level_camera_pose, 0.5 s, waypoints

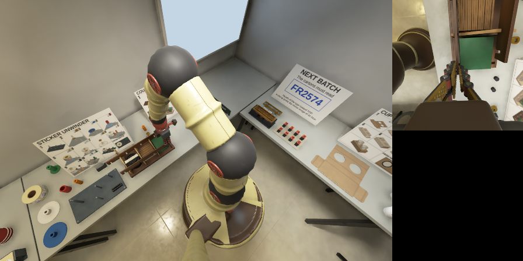R -190 852 421, -1 100 -1, -61 0 79, 5. Camera 977, 0 86 51, 100 0 0
R453713355499600499439500579005

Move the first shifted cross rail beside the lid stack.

R450714354499600500438499579000
